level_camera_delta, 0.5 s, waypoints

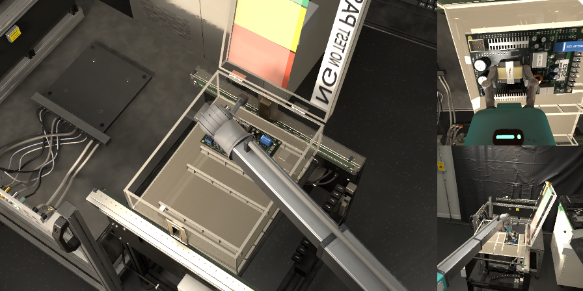R -16 1658 941, 21 93 31, 83 0 -56, 40. Camera 2530, -3 88 48, 100 3 0

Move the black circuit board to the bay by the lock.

R424500340500500500460
